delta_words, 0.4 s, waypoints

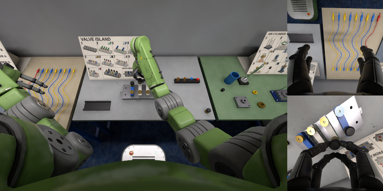R -16 633 464, -1 100 0, -87 0 49, 20, tips 18 -19 146, 18 17 146, -18 5 146, -18 -5 146. L -573 508 304, 0 100 0, -100 0 0, 126, tips 18 74 147, 18 -74 147, -18 -74 147, -18 74 147. Base. Head 0 62. Camera 760, 0 88 47, 100 0 0

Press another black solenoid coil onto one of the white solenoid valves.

R right 1 down 3 tipaway 0 close 15t500517493i500477490m500478487r500523487 L right 0 tipaway 0 B500500500 E500500
